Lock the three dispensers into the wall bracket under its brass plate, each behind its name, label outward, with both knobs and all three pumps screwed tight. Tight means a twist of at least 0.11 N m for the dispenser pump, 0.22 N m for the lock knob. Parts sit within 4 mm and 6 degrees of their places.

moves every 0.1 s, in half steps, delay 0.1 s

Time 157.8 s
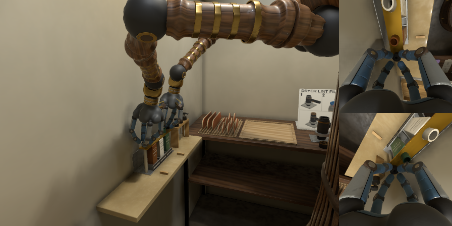C516 R495598546478597510407476527026t500475679i522500678m501520677r478501677e580472592 L469598488478597509590516541030t500526678i523499678m500477678r476500678e490485387

R502502499518422492500i496500500m500497501 L502502499519424494500i496501500m500504500
R503502501511456495500t500505498i496499498m500496498r505500499 L504502498512456497500t500499500i499500500m500501500r501500500
R503502501500500500500t500511495i489498494m500490494r513500494 L503502501500500500500t500495498i495500497m500505497r506501497
R503500501489548505500t500515492i483497490m500485490r520500490 L501500502489548505500t500490496i489500494m500511494r512501494
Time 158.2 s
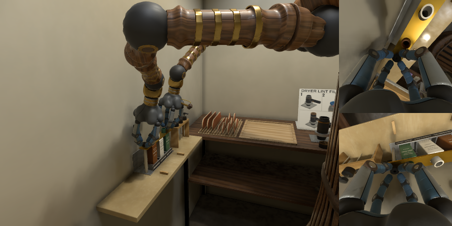C516 R495599545478597510404480482024t500475679i521502678m500519678r477500678e579471591 L469599488478597510563506577028t500527679i521500678m500479678r478499679e490488386

R501500502483580510500r515500492 L501500502482580508500t500489494i485500491m500514491r516501491
R501500502479592512500i483497490m500492496r510499495 L503500501478592510500t500489494m500513493r518500490
R502502499478594510500r508497497 L502500499478594510500i491502495m499507496r519499489
R499502498478594510500i482497489m498492495r507496497 L501500497480592509500m500508496
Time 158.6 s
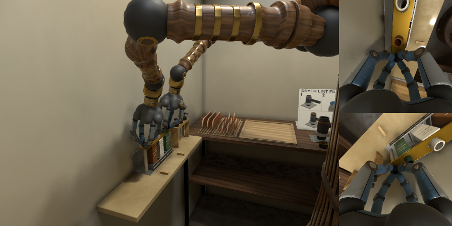C516 R495599546478597510412475541018t500477678i520501678m502514675r483502674e580475593 L469599489478597510594519527018t500522677i515498675m500485675r479500678e490482389

R499502498478592510500 L501500497480592509500t500492496i491504495
R499504498476592511500i487499493m499490494r511498495 L500500496478592510500i491505495
R499504498476592511500 L498502496475592509500i491506495
R498504496476594511500 L499504498475592509500i489503494m500510494r514500492
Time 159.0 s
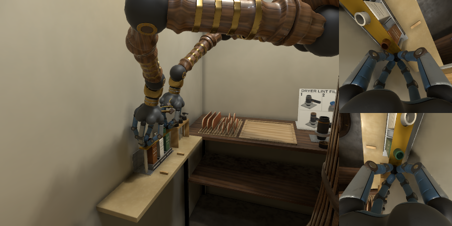C516 R495599546478597510454480587017t500477678i517499676m502514675r483504674e582479595 L470599489478597511590525465017t500522677i516497675m500485675r481500677e491478391

R497504497479594512500 L498504496478590510500m500504497r512501493
R494504496479592512500 L498504495478590510500
R494502496483574510500t500510495i488501493m497492495r508496496 L496504495482574508500i491504495m501500500r511501493
R495502498490540507500t500503498i496501497m498499498r502496499 L494502496489540505500t500499499i498504499m501492504r504501497
